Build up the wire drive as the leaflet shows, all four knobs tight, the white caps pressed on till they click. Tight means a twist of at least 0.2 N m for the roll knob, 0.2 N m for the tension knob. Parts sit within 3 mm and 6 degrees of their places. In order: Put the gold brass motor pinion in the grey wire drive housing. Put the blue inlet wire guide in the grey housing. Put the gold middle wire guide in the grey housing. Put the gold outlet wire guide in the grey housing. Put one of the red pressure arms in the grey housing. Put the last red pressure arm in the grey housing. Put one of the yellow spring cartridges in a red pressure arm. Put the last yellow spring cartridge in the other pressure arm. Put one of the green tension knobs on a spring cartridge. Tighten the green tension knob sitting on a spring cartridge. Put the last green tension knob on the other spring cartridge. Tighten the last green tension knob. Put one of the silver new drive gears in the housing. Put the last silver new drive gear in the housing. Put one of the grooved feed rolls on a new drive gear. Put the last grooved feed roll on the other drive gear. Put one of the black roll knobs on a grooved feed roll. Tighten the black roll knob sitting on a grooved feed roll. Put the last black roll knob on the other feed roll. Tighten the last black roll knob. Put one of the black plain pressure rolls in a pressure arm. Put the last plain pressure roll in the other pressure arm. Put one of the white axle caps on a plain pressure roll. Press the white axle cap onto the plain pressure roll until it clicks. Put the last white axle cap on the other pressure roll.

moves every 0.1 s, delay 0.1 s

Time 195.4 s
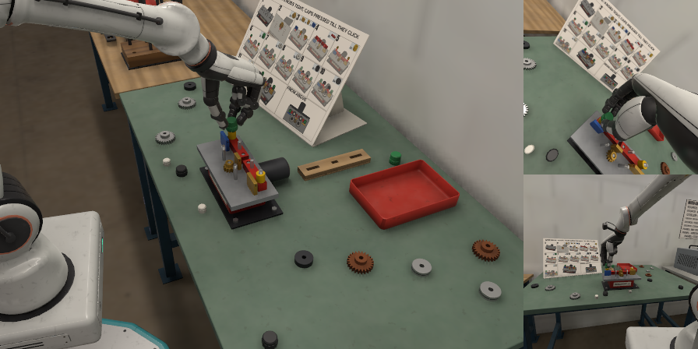C539 R485652488500600500577499564014t522547676i534581678m509585678r485560580l469560572e387554398

R500498497499503499500
hold
R500498497499500500500
hold
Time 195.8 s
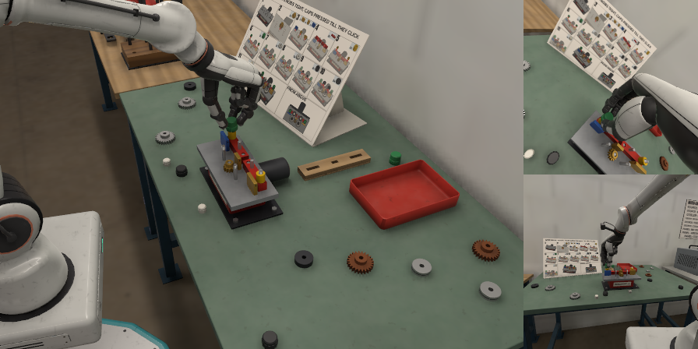C539 R485652488501600500580499561014t522547676i535581678m509585678r485560580l469560572e387554398

R501498497499500500500
hold
hold
R500498498499502500500
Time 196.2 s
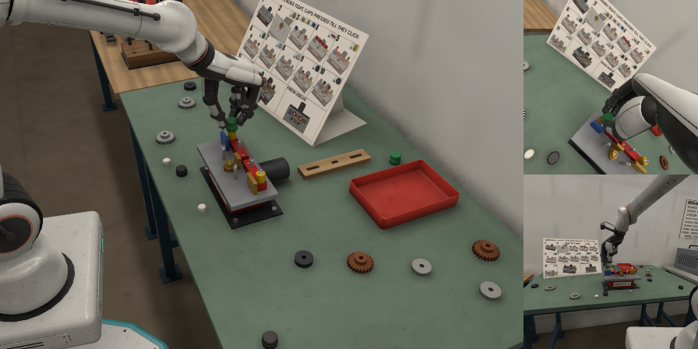C539 R485652488501600500580499560014t522547676i535581678m509585678r485560580l469560572e387554398

R500498498499504500500
R500498497499506500500
R500498497499507500500
R500498497499509500500
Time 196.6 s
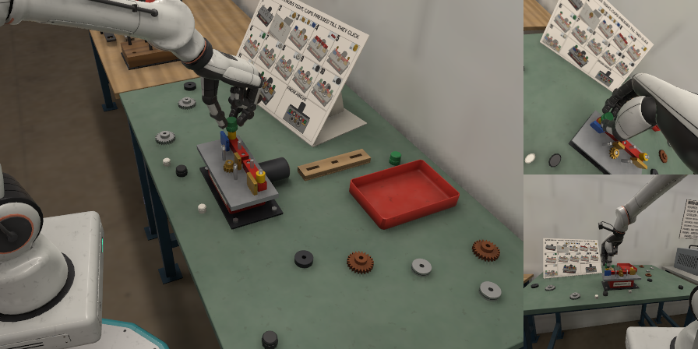C539 R485652488500600500584500554014t522547676i535581678m509585678r485560580l469560572e387554398

R500498497499511500500
R499498497499512500500
R499499497499513500500
R499499497499515500500
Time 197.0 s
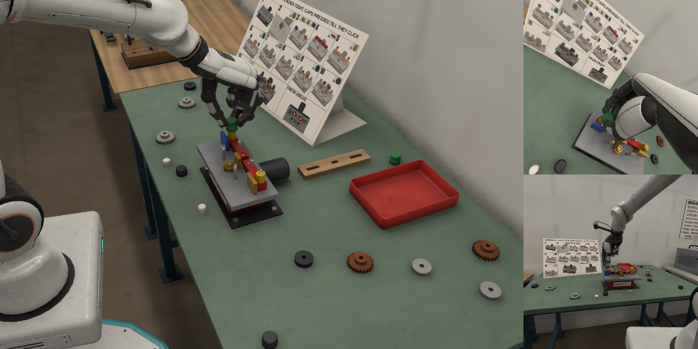C539 R485652488500600500592500539014t522547676i535581678m509585678r485560580l469560572e388554398

R499498497498517500500
R499498497498519500500
R499498497499521500500
R499499497499524500500
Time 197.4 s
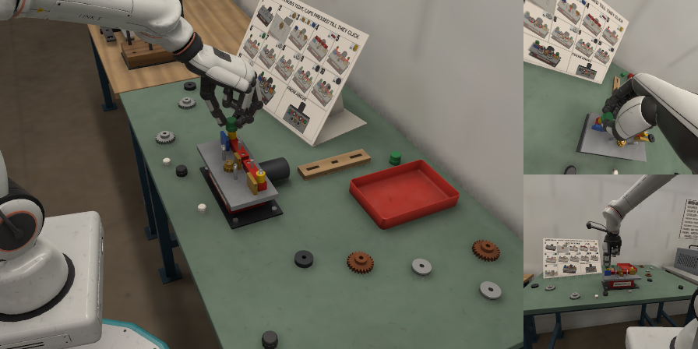C539 R485652488500600500599500513014t522548676i535581678m509585678r485560580l469560572e390554400

R499499497498526500500
R499498497498526501500
R499498497498526501500
R499498497498526501500
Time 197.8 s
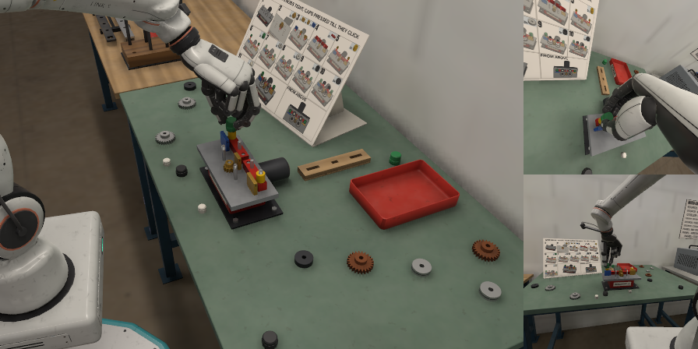C539 R485652488500600500597500475014t523548676i535581678m509585678r485560580l469560572e395555407

R499498497499526501500
R498498497499526501500
R498498497498526501500
R498498497498526501500
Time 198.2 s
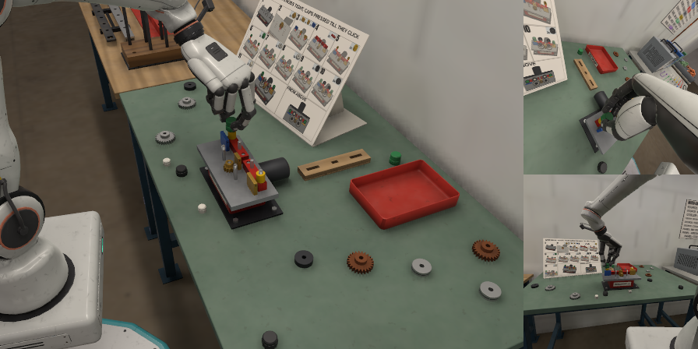C539 R485652487500600500580500439014t523547676i535581678m509585678r485560580l469560572e401556417

R498498496499526501500t499521493m499488495r500501499
R498498496499524501500
R498498497499522501500
R497498497499517501500
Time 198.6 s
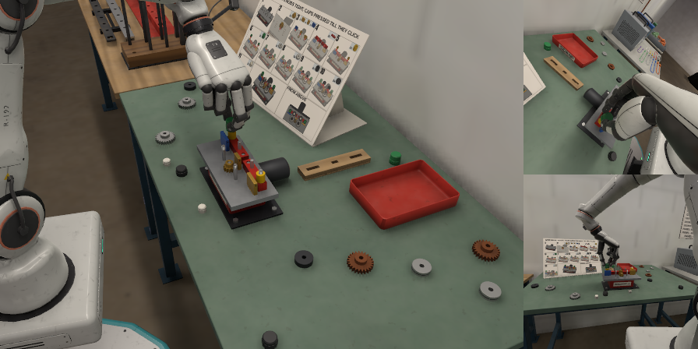C539 R485652487500600500552500415014t523547676i535581678m508584677r486561579l469560572e407560427

R497498497499512501500
R497498497500507501500
R497498497500503501500
hold
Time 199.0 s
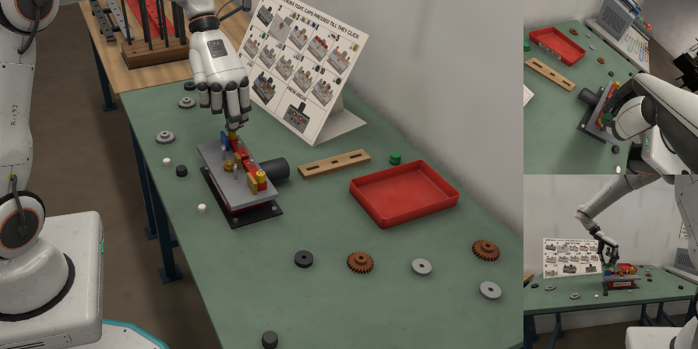C539 R485652487500600500538500408014t523547676i535581678m508584677r486561579l469560572e411562432

hold
R497498497499504501500t498520493m500490495
R497499497499510501500t498518494i497489496m500491496
R497499497500515501500i497490496
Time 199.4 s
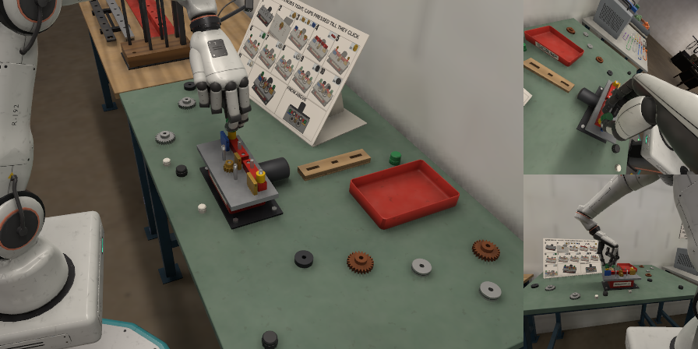C539 R485652487500600500534500406014t523547676i535581678m508584677r486561579l469560572e412563433

R497498497500518501500t498517495i497491497m500492497
R497499498500521501500
R496499498500523501500t498517495m500493497
R496499498500524501500
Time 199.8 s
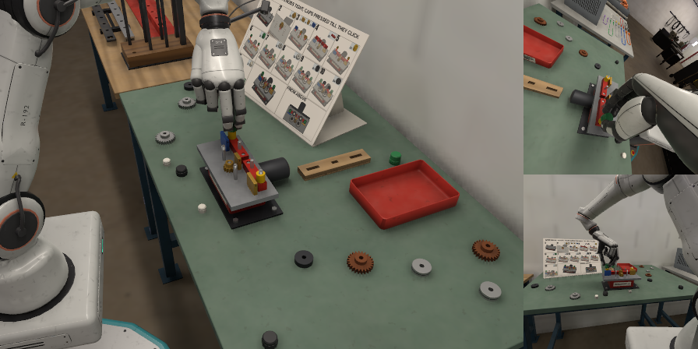C539 R485652486500600501506501400015t522546676i534581678m509584678r486561579l469560572e416566437

R497499498500524502500
R497499499500524502500
R496499499500524501500
R496498499500524501500
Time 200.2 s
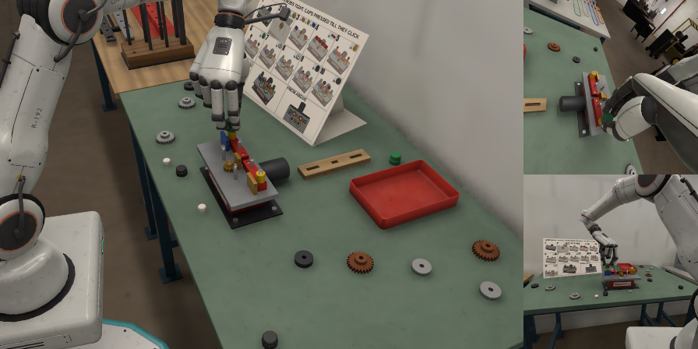C539 R485652486500600501470500405015t521546676i534580678m509584678r486561579l469560572e423571441

R497498499500525501500t500516495i498493497
R497498499501524501500
R497498499501524501500
R497498499501524501500
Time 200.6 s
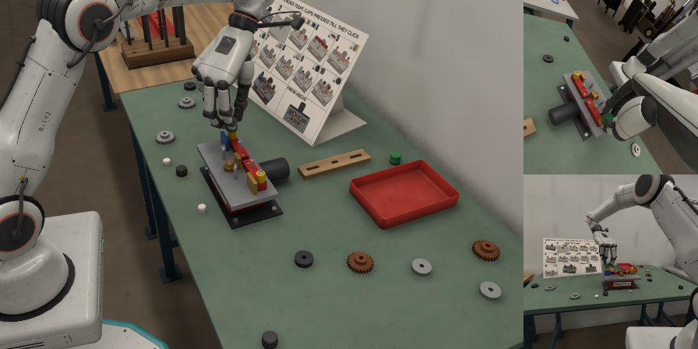C539 R485652486500600501438501422015t520545676i533580678m509584678r486561579l469560572e429574442

R497498500501524501500t501517495i499493498
R497498500501523501500
R497498500501523501500
R498498500501522501500
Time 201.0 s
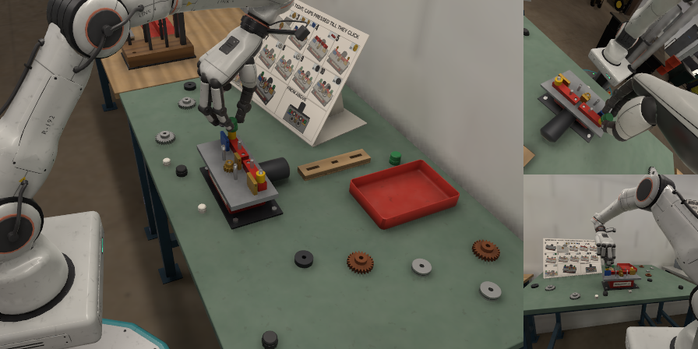C539 R484652486500600500414501448015t520545676i534580678m509584678r486561579l469560572e433576440

R498498500501521501500
R498498500501518501500
R498498500501516500500
R498498500501513500500
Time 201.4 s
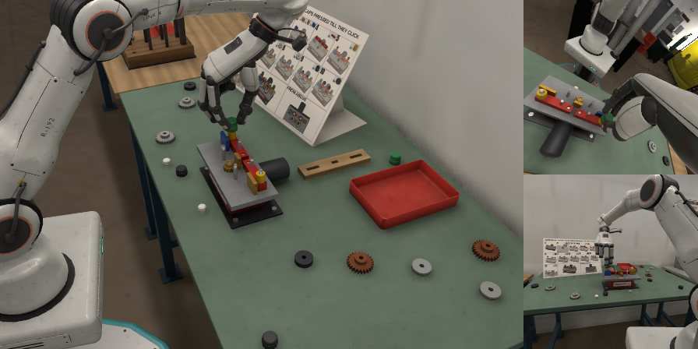C539 R484652486500600500403500476015t520546676i534580678m509584678r486561579l469560572e435575437

R498498500502509500500
hold
R498498500501501500500
hold
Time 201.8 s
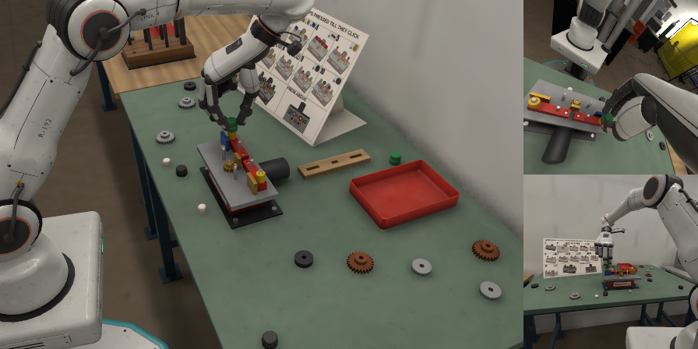C539 R484652486500600501401500487015t520546676i534580678m509584678r486561579l469560572e435574435

hold
Rt501508498i499496499m500496498
Rt500499500i500499500m500499500
Ri500501500m500501500
Rt500499500i500502500m500502500
Rt500499500i500502500m500503500
R499499500t500498500i500503500m500503500
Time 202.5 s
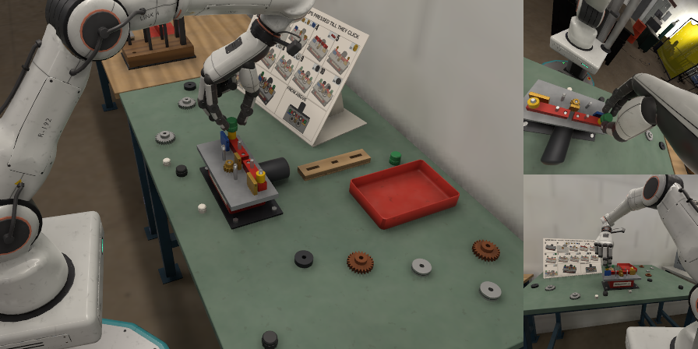C539 R484652487500600501401500488020t521543677i535582678m509586678r486561579l469560572e435574435

Rt500492500i500513500m500508500r500498505l501498505
Rt500488500i500515500m500512500l500498504
Rt500492500i499514500r500498509l501497508
Rt500498500i499506500m500505500l500499505
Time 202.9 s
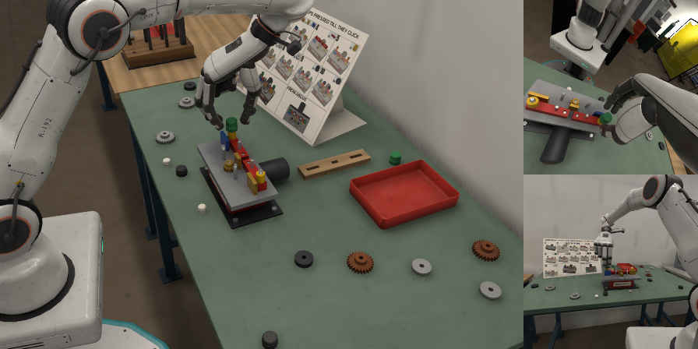C539 R484652487500600501401500487041t521533677i534596678m509597678r486559584l469558576e435574435

Rr500499503l500500504
Rr500500503l500500502
Rr500500503l501500502
R499500498r500500503l501500502
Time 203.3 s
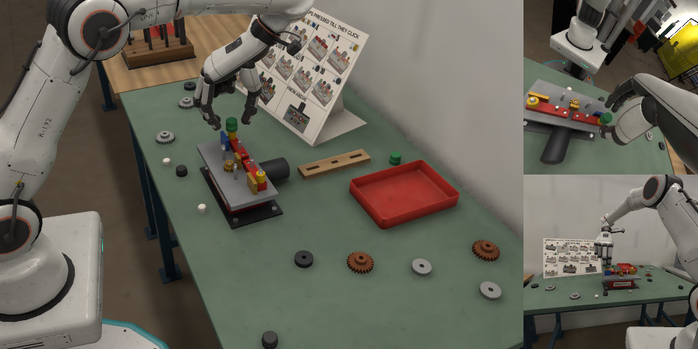C539 R484652487500600501401500487045t521533677i534600678m509599678r486558590l469557581e435574435

R499500498500495500500r500500503l501500502
R500500499500487500500r500499502l500499502
R500499500500477500500
R499499499500469500500l500499501
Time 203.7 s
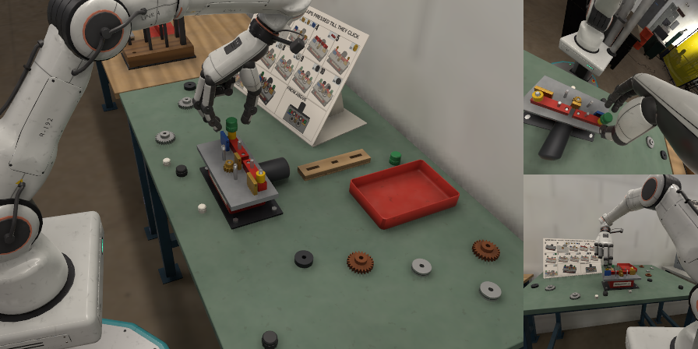C539 R484652487500600502403500474044t521533677i534600678m509599678r486557593l470556584e435575436

R499500499499462500500
R499500499499456499500
R499500499499452499500
R499498499499452499500
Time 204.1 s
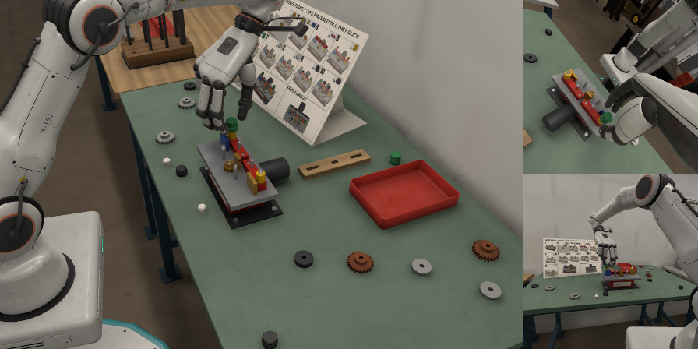C539 R484652487499600502435501424044t521533677i534600678m509599678r486557594l470555585e431575441

R499498499499452499500
R499499499499452499500
R499499499499452499500
R499498499499453499500
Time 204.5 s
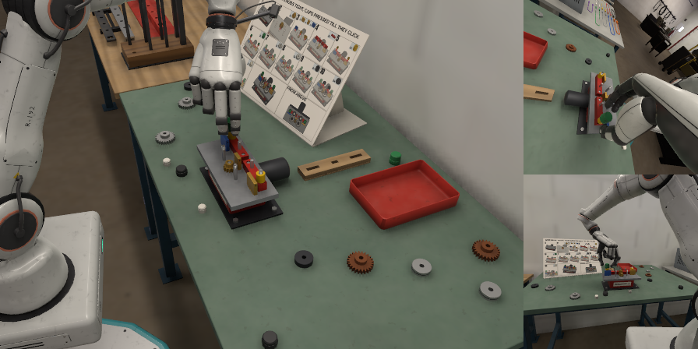C539 R485652486498600501503501400044t521533677i534600678m509599678r486557594l470555585e420568439

R499497499499452499500
R499498499500453499500
R499498499501452499500
R499498499501452499500
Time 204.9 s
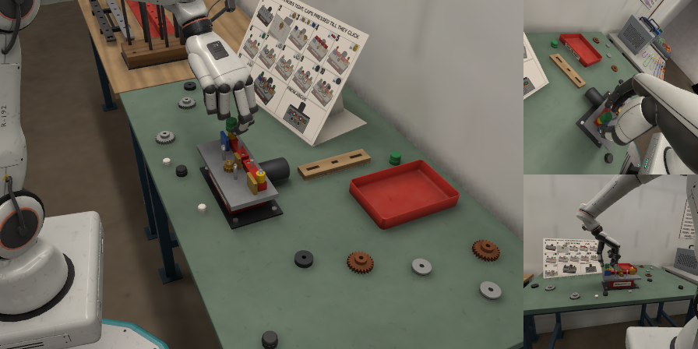C539 R485652487497600499568501427044t521533677i534600678m509599678r486557594l470555585e407560426

R499498499501452499500
R499499499502453499500
R499499499502456499500
R499498498502461499500
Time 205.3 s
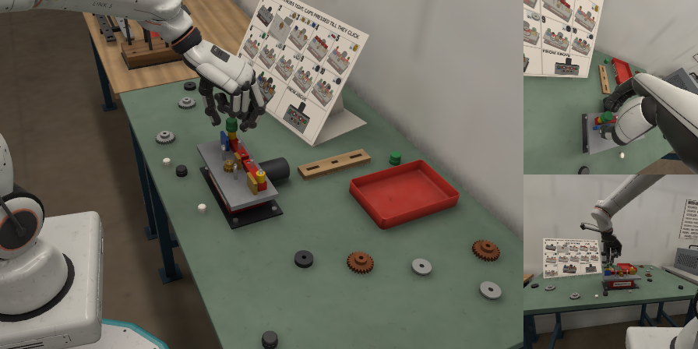C539 R485653487498600497600501491044t521533677i534600678m509599678r486557594l470555585e396555408

R499498498502465499500
R500498499502471499500
R501498499502476499500
R501498499502478500500
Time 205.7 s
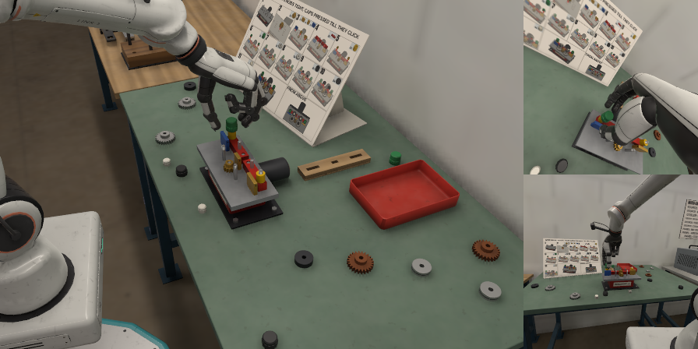C539 R485652488500600497592501540044t521534677i534600678m509599678r486557594l470555585e389554399

R500498498502480500500
R500499499501481500500
R500499499501481500500
R501499499501481500500
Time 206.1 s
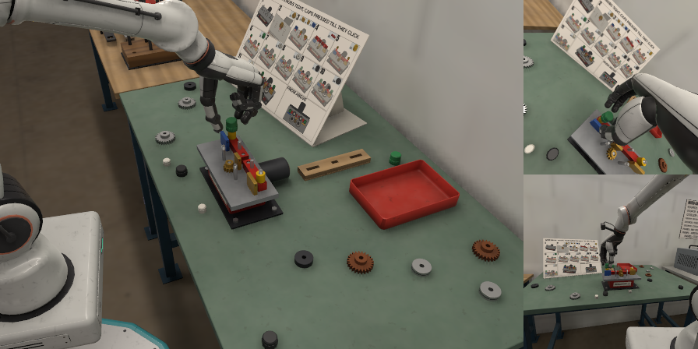C539 R484652488501600498575501566044t521534677i534600678m509599678r486557594l470555585e388554399

R501499498501480500500
R500499498501480501500
R500499499501479501500
R501499500501476501500
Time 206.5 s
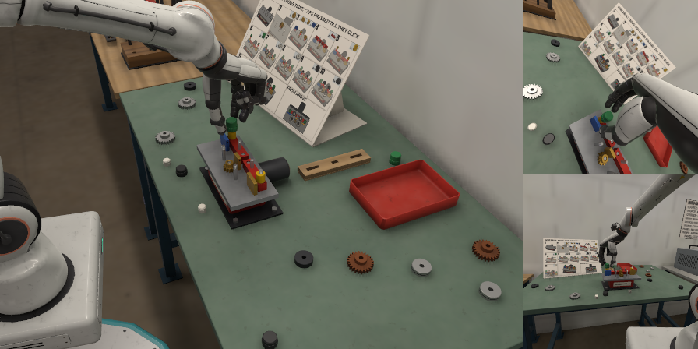C539 R484652488502600498552501586044t521534677i534600678m509599678r486557594l470555585e390554401

R501499500501474501500
R501499499501471501500
R500500499501467501500
R501500499501463501500
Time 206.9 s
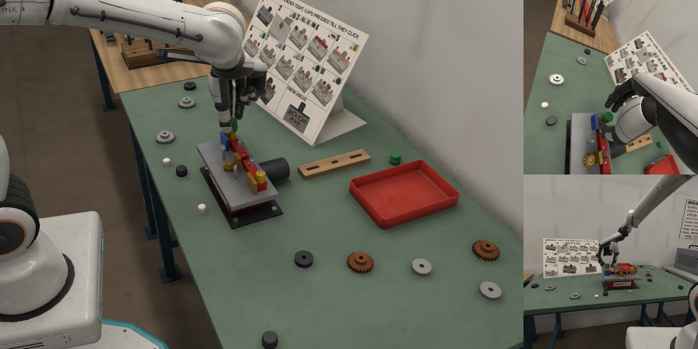C539 R484652488502600499512501599044t521534677i534600678m509599678r486557594l470555585e398555405

R501500499500458501500
R500500499500455502500
R501500499499457502500
R501500499499463502500t500504500i500495500m500497500
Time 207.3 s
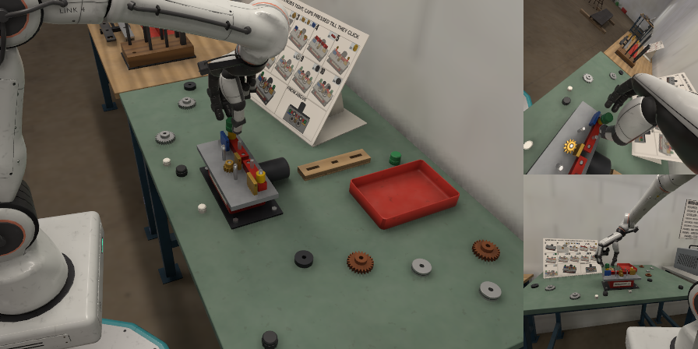C539 R484652488503600501449500586044t521534677i534600678m509599678r486557594l470555585e414558413

R500500500499470502500t500506500i500494500m500495500
R499500500499478502500m500495500
R499500499499489501500t500503499i500498499m500499499
Rt501507498i500496499m500497499r500501497l501501497
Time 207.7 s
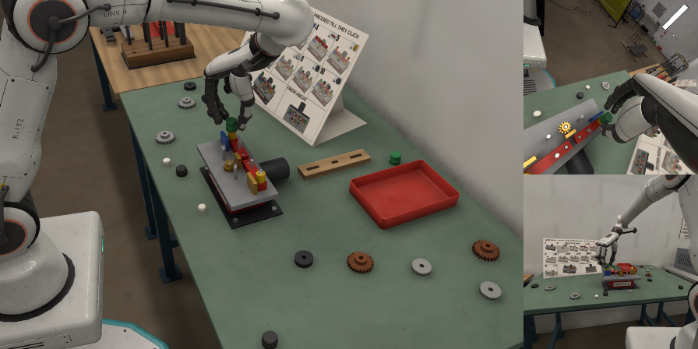C539 R484652488502600502420500559034t521539677i534594678m509594678r486557594l470555585e426564421

R500499499499500501500t500501500i500499500m500499500r500500501l501500500
Rt500499501r500500501l500500501
R499499499
Rt500501500i500497500m500498500
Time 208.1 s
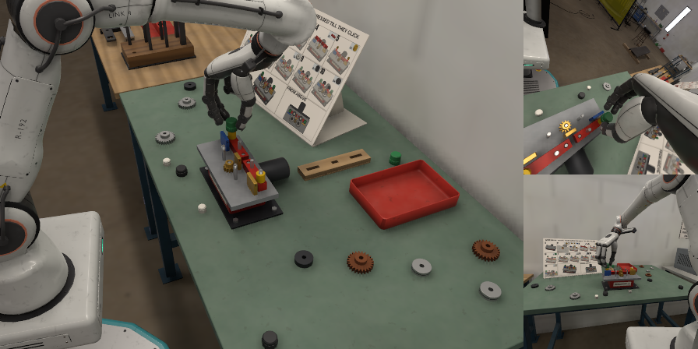C539 R484652487501600501419500559031t521540677i534592678m509593678r486557594l470556585e427565422

Rt500505500i500495500m500496500
Rt500505500i500495500m500496500
Rt500504500i500495500m500496500
Rt500499500i500495500m500496500
Ri500495500m500496500
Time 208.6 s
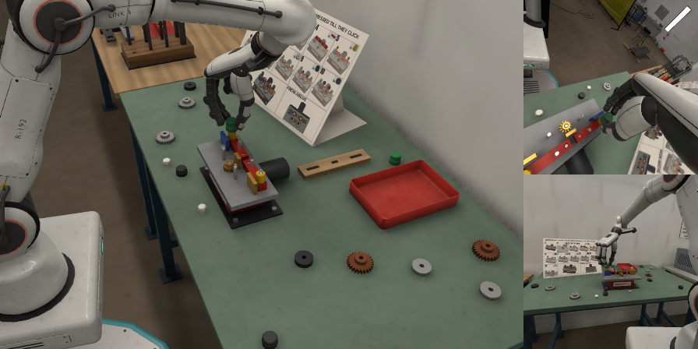C539 R484652487501600501419500559022t521544677i534587678m509589678r486557594l470556585e427565422

Ri500495500m500496500
Ri500499500m500496500
R500499499500502500500m500495500
R500499499500509500500t500505499i499497499m500499499l501500499
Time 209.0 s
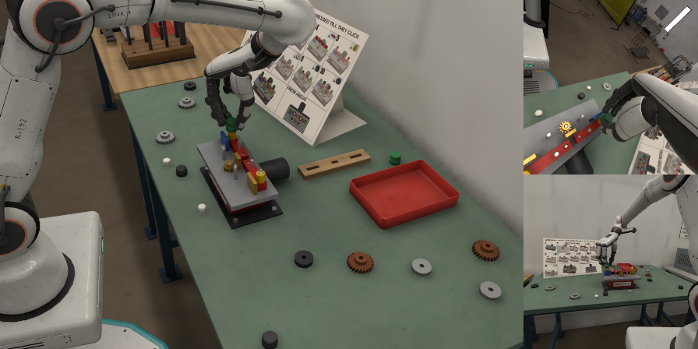C539 R484652488501600501419500559020t521542677i534583679m509584678r486557594l470556585e427565422

R499499498500518499500t501510498i499494498m500498498r500501497l501500497
R499499498501526499500t501514496i499492497m500496497r500500496l501500496
R500498498501533500500t502513497i499493498m499494498r500500496
R500498498501538500500r500500496l501501496
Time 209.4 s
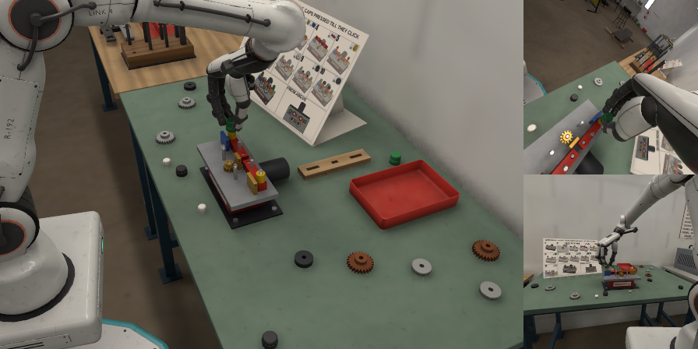C539 R484652488501600500441500581016t520545676i534581678m509584677r486557591l470556582e422562418

R499498498501540499500i498493498r500500496
R499498498501539498500r500501496l501501497
R499498498501538498500r500501496l500501497
R499498498501536498500
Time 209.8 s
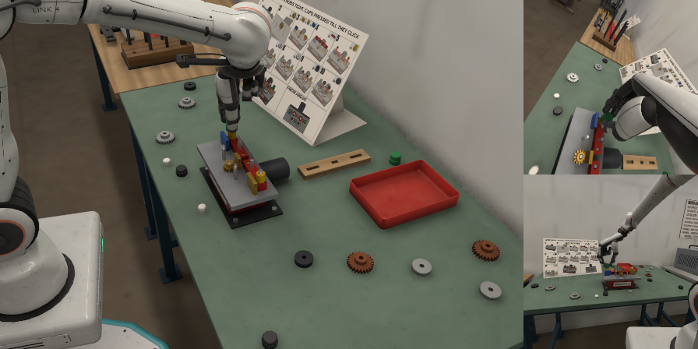C539 R484652488500600499496501600016t520545676i534582678m508584678r486558586l471557578e407556410

R499498498500533498500t503511497i499492497r499501496l500501497
R499498497500529498500
R499498497500526498500r500501497l500501497
R499499498500523499500
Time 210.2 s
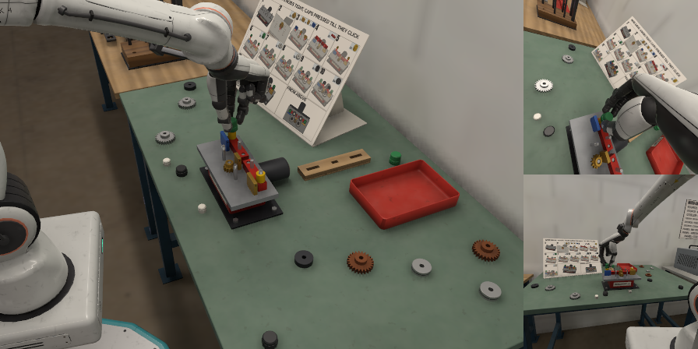C539 R485652488500600499543501590016t521546676i535582678m508584678r486558582l470558574e394554403

R499499498500520499500i497491497r500502498l499501498
R499499498500518499500
R499499498500518499500
R499499498499517499500
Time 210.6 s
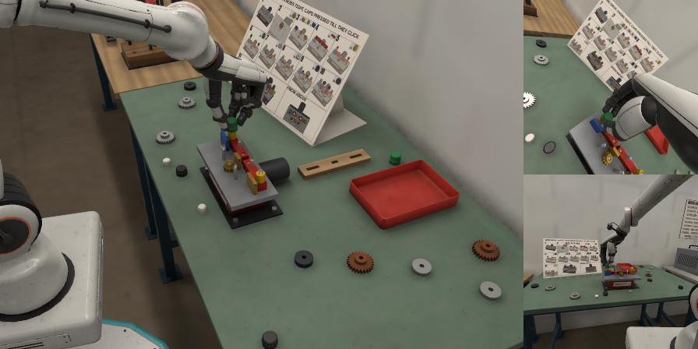C539 R485652488500600500568500573016t521546676i534583678m508584678r486560580l468559572e389554400

R498499498499517499500
R499499498499517500500
R499499498499518500500
R499499498499520500500
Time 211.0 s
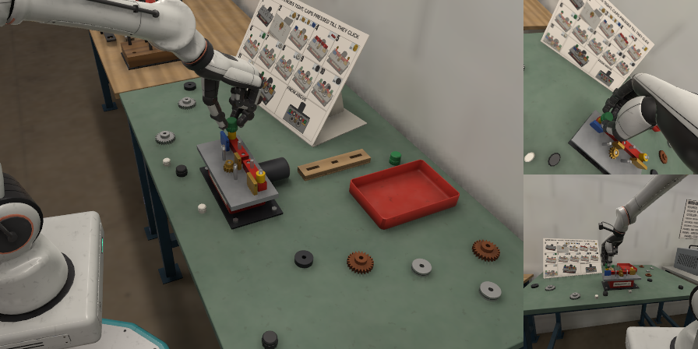C539 R485652488500600499585500553016t521546676i534583678m508584678r486560580l468559572e388554398

R498499498499522500500
R499500498499527500500
R499499498499531499500
R499499498499536499500
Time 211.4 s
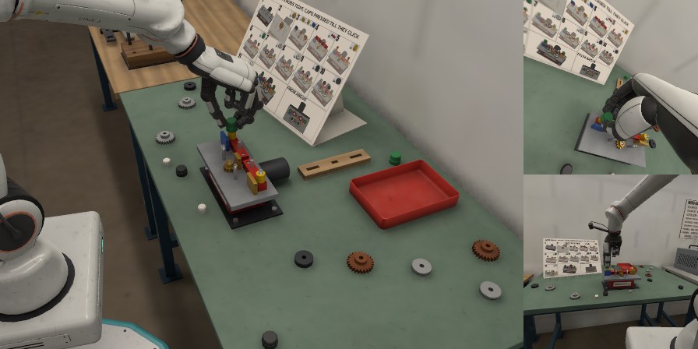C539 R485652488500600500598500519016t522546676i534583678m508584678r486560580l468559572e390554400

R499499498499540500500
R499499498499541501500
R499499498499541501500
R499499498499541501500t500510498i498489497r499501499l501500500
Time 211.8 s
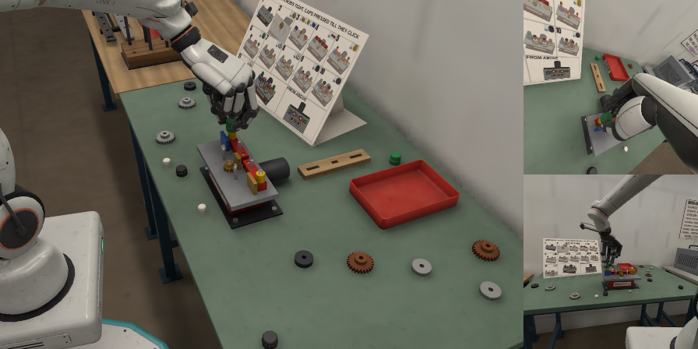C539 R485652487500600500592500460016t522546676i534583678m508583678r486560580l468559572e397555410

R499499499498540501500
R499499499498540501500
R499499499499540501500
R499499498500541501500
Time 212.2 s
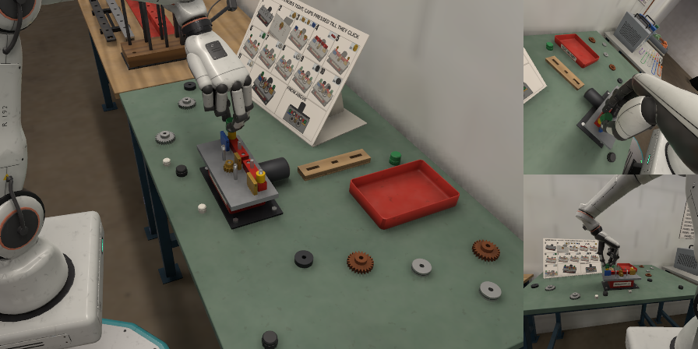C539 R485652487500600500551500414016t521545677i534582679m508583678r485561579l469559572e407560427

R498500498500540502500
R498500498500540502500
R498500499500540501500
R498500499500541501500
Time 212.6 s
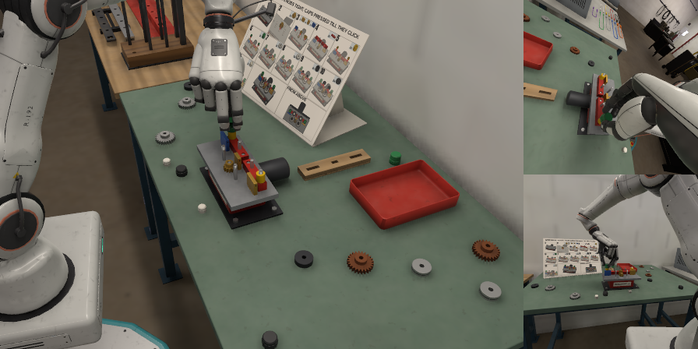C539 R485652486500600501491501400016t521545677i534581679m508583678r485561579l469559572e418568438

R498499499500540502500
R499499499500541502500
R499499498501540501500t501512496m501497498
R499499498501540500500
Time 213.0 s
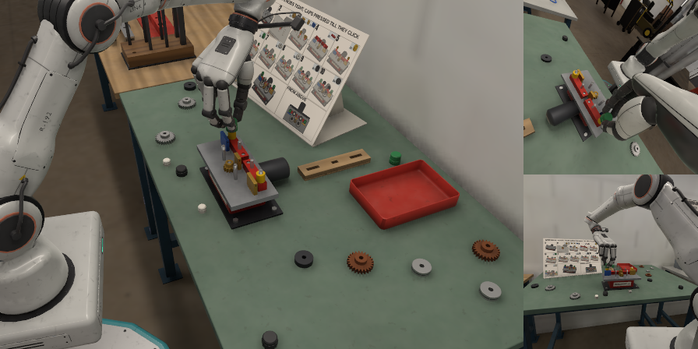C539 R484652486500600500434500425015t521545677i534581679m508583678r485561579l469559572e430575443

R499499498501538500500
R499499498501534501500
R499498498502530501500
R499498499502524500500
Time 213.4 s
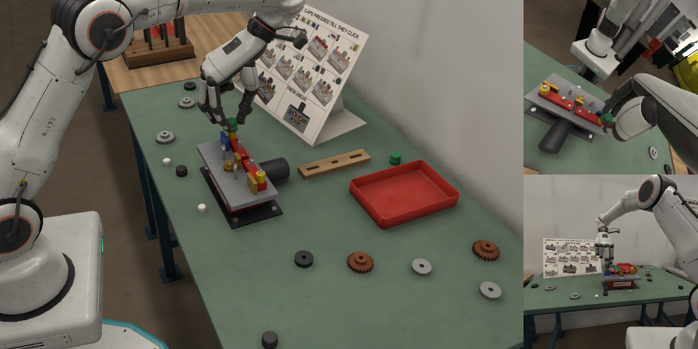C539 R484652487499600500404499471016t520545676i534581678m509583677r485561579l469559572e435576438

R498498499502517499500
R499498499502509499500
hold
Rt503510497i498493497m500498499
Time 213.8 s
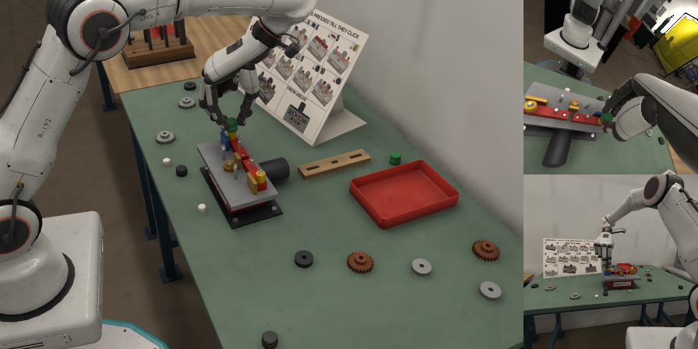C539 R484652487500600501400500493016t520545676i534581678m509583677r485561579l469559572e435574434

Rt503512497i498492497m500497499
Rt502509498i498494498m500498499
R499498499500500500500t500502500i499498500m500499500
Rt500499500i500501500m500501500
Rt500499500i500501500
Rt500498500i500502500m500502500
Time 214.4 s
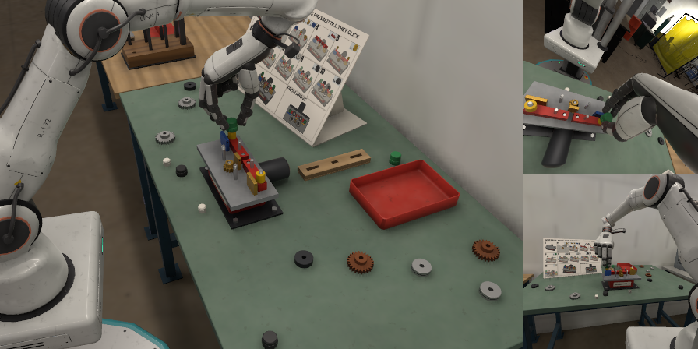C539 R484652487500600501400500493018t520543677i534582679m509584678r485561579l469559572e435574434

Rt500498500i500502500m500503500
Rt500494500i500508500m500507500r500499502l500499502
Rt501490500i499516499m500512500r500498506l501498505
Rm500511500r500498505l501497508
